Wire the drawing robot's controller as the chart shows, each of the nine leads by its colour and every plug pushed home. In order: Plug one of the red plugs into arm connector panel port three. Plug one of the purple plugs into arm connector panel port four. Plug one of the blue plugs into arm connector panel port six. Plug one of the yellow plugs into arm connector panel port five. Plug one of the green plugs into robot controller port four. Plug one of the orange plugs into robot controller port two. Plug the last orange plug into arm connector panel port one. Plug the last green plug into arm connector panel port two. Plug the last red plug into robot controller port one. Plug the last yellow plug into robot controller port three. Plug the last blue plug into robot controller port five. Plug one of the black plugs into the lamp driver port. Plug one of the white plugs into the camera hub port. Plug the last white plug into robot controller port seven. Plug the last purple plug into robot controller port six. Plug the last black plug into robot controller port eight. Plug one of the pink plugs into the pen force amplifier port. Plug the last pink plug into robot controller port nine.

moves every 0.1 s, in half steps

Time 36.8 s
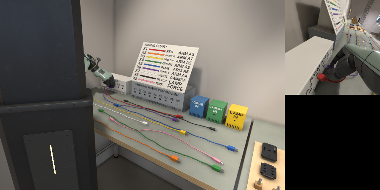C520 R444606578526589536583498444003t521541649i521572650m508554576r486551567e409560486

R504500506r500500501
R504500506
R503500504500502500500
hold
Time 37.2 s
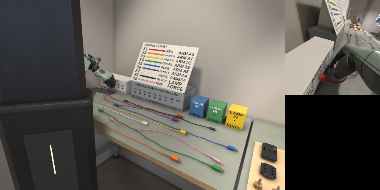C520 R445606579527589536583498444003t520541649i521573650m508554577r486551568e409559487

R501500503t502509498i501491498
Rt502510497i502490497r500500499
Rt502512496i502488496m500500499
Rt503516495i503484495
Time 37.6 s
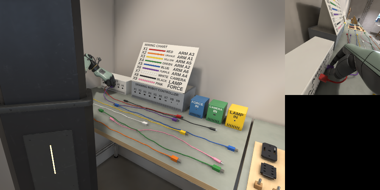C520 R445606579527589536582498443002t521542649i521572650m508554576r486551568e409559487

Rt503525490i504475490m500500501r500500501
R501500503500502500500t504530488i505470487m500500501
Rt504527489i505473488r500501500
R500500504500502500500t504528489i505471488m500500499r500500499
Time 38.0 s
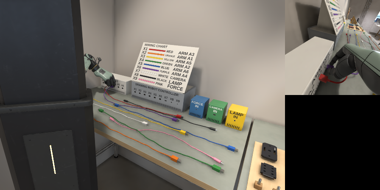C520 R445606579527590535582498442001t521543648i526572650m508554577r486552568e409559488

R503502508500504500500t504529488i503468486
R502500514500506500500
R504502515500508500500
R505502516502510501500
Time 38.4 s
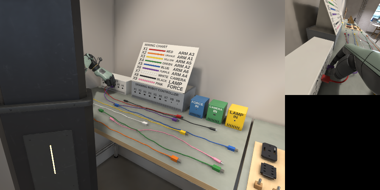C520 R446606581529590533578498438001t519543648i521572650m508554576r486552567e409555492

R505502516502508501500
R505502516500506500500t508528488i506469486
R506504519500506500500
R505504521502506501500
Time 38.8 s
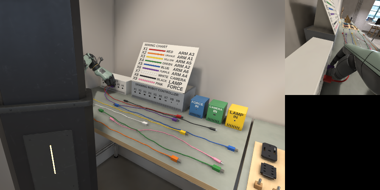C520 R446606582531590532574498433000t519544648i521573650m508554576r486552567e409551496

R505504521502506501500t504529488
R504502520502504501500
R505502518502502501500
hold
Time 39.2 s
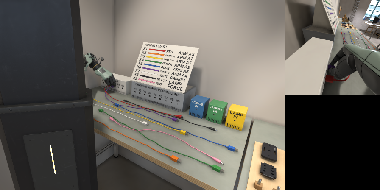C520 R446606583532590530572498430000t516546647i521574650m508554576r486552567e409547500

hold
hold
R501502507500498500500t504514496i503483495
R496502498500500500500t501500500i500499500
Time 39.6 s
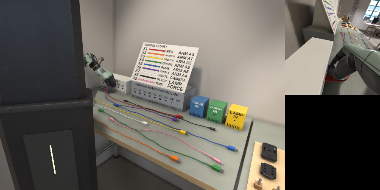C520 R446606583532590530572498430000t517545648i521575651m508554576r486552567e409547499

R496502498t499500500i500501500
Rt499500500
Rt500500499i500500499
Rt500499499
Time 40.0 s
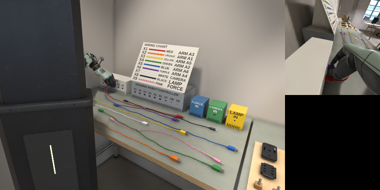C520 R446606583532590530572498430003t516543647i521577650m508554576r486552567e409548499

R500500500t500495500i499504500m500500501r500500501
Rt501491501i499504500m500500502r500498506
R497492496500498500500t502493501m500497505
R493480492500496500500t503490501i500502499m500500506r500499506
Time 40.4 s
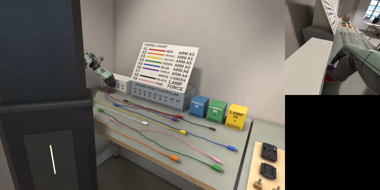C520 R445605582532590531572498431010t518537648i520581650m508552580r486550573e409549498

R489470486500492500500t502490501i500500499m500500504r500499506
R488464479500486500500i500499500m500500503r500499505
R488462474503482499500t500499500m499500507r500499504
R494466468503478499500t500502500
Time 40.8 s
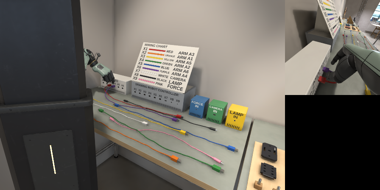C520 R442597577528589535580499440018t519530648i520581650m508552586r486548579e408557489

R499472462500474500500
R501476458500472500500m500500502
R507484454501470498500
R517494448503466499500
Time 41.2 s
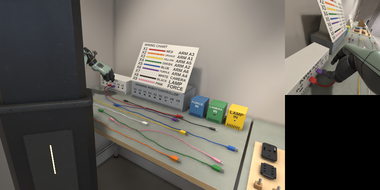C520 R443592568519589541591499460016t520531648i520581650m508552589r486548580e410568474

R524498443502464501500
R531504437502462501500
R538510432503458499500
R542514427503456499500
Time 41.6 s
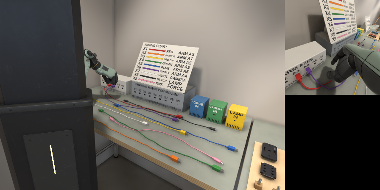C520 R450593554504589546600500490016t520531648i520581650m508552589r486548580e415578451

R545514422502454501500
R545514422502454501500
R540512428503458499500
R535510437503462499500
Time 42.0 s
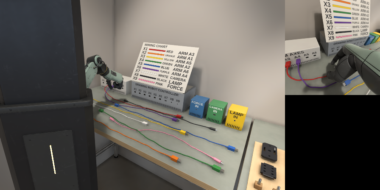C520 R458596537488588545597501524016t520531648i520581650m508552589r486548580e416582426

R533512443503464499500
R532512444502466501500
R531510446502468501500
R529510450503468499500
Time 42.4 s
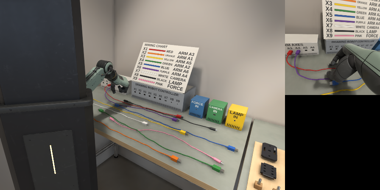C520 R465598525475587542587501549016t520531648i520581650m508552589r486548580e411581416

R528514452503466499500
R528518452500466500500
R529522454500466500500
R527530460502464501500
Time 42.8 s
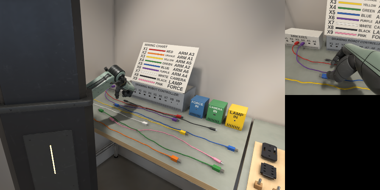C520 R470603514465587535571500570016t520531648i520581650m508552589r486548580e408581417

R520536468502468501500
R513536482500476500500
R505528494498486499500
R501514498
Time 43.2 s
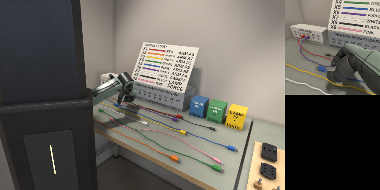C520 R473609510460586530559500581016t520531648i520581650m508552589r486548580e411582421

hold
R500500500500500500500
hold
R500500500
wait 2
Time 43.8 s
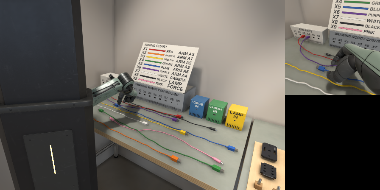C520 R473610510460586530559500581016t520531648i520581650m508552589r486548580e411582421

R498510499t500502500i500497500
R498522499498502499500t500501500i500498500
R498528499t500506499i501493498m500500499r500500499
R497528501t500501500i500498500m500501500r500500501
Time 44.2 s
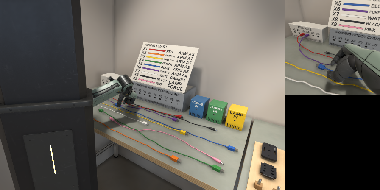C520 R472614510460587529560500580012t520534648i521578650m508552589r486548579e410582420

R493520505t500502500i500497500r501500500
R487512509t500507498i501492498m500500498r500501498
R483506512t500499500i500501500m500500501r500501500
R480502514t500498501r500500501
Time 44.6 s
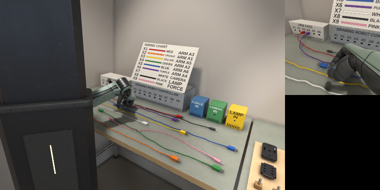C520 R470617512460587529560500580004t520539647i521572649m508553588r487549578e409581419

R477500515
R479500516
R481502515
R486502511
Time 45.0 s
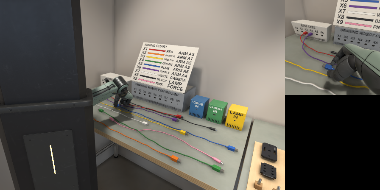C520 R465617516460587529560500580010t520535649i521577650m508553590r487549580e408581417

R493502505
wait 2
Rt500502500i500499500
Rt499505500i500496500
hold
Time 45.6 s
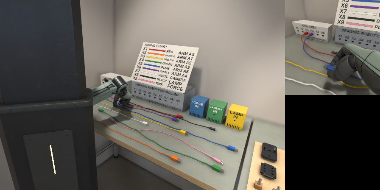C520 R464617516460587529560500580009t520536649i521576650m508553590r487549580e408581417

Rt499505500i500496500
Rt499505500i500496500
Rt499503500i500501500
Rt500507498i501494498m500500498r500500499
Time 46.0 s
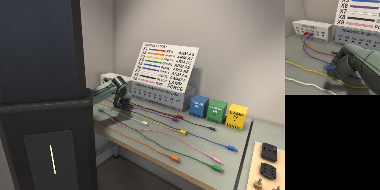C520 R464617516460587529560500580005t520539650i521573650m508553590r487549580e408581417

Rt500513495i502488496m500499496r500500496
R500504500500500500500t501518493i503483494
R500502500t501517494m500500496r500500496
Rm500500496r500500497
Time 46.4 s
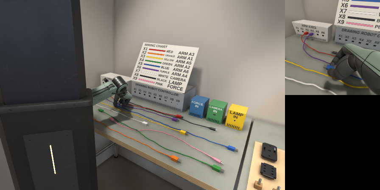C520 R464617516460587529560500580001t520541648i522572650m508552586r487549576e408581417

Rt500514496i502486496m500500496r500500497
Rt500508498i501491498m500500496r500500497
R500498500m500500496r500501497
R500488500500504500500t500511497i501489496m500500496r500501497
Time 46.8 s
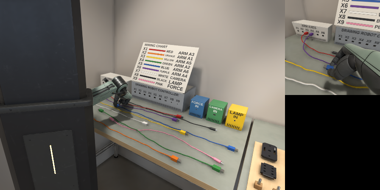C520 R464617516460587529560500580002t520541648i521572650m508553580r487549572e408581417

R498472499500508500500t500509497i501491497m500500497r500501497
R498456499500518500500t501508498i501493498m500501497r500501497
R497446501500528500500
R494448508500536500500t502510497i502491497r499502499
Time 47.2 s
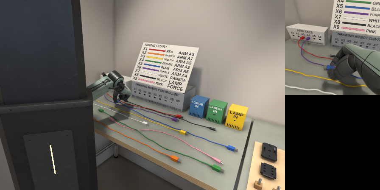C520 R464608516464587534570500571003t519540648i521572650m508553577r487550568e406581414

R491456513500542500500t502512497i502488496
R489468522500542500500t502514496i502487495
R487480531500542500500t502515495i502485495
R484488537500542500500t502517494i503484494
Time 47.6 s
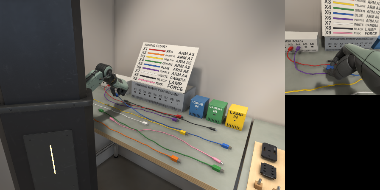C520 R462601521477587544589501545002t520541648i521571650m508554576r486552568e407581410

R483494543500540500500
R484498550500540500500
R483502552498542499500t502516495
R481500557498548499500
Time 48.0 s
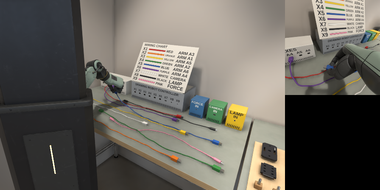C520 R459600532493587548599500515002t520541648i522571650m508554576r486552568e414582418

R477500565500552500500
R475502568500554500500
R478504567498554499500
R486506564498552499500
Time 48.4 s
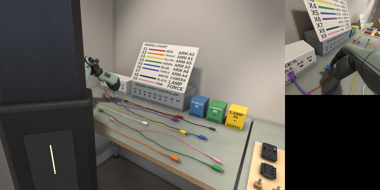C520 R455600546514587547596499474002t520541648i522571650m508554576r486552568e415580442

R494510562499548502500
R506514556499542502500
R515520552500536500500
R519520543500526500500
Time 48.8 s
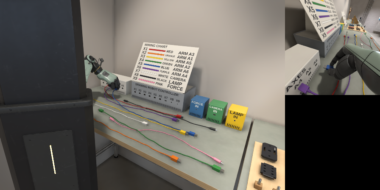C520 R457604559529587540582499443002t520541648i522571650m508554576r486552568e414572466

R518518531499514502500
R511510514
Rt503516495
R501498498500500500500t503514496i501486495m500501499
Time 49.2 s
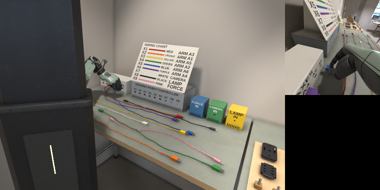C520 R459606563531587538578499438002t520541648i522571650m508554576r486552568e415569472

R500500500t503509498i500491498r500500499
Rt502507498i500494498
hold
Ri501493498
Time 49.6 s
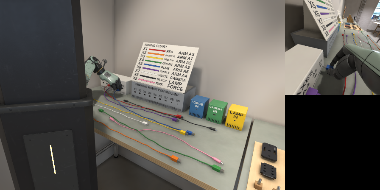C520 R459606563531587538578499438003t521541648i521572650m508555575r486552567e415569472

hold
hold
R503498504499498502500
R505498507498498504500t501506499r500500501
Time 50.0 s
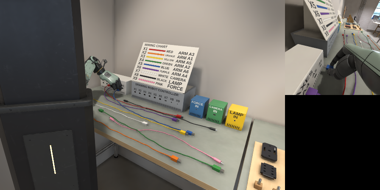C520 R459606563530588538579499438003t521541648i521573650m508555575r486552567e415569473

R506498510498498504500
R506498510496498503500
R505498509m500499501
R504498506
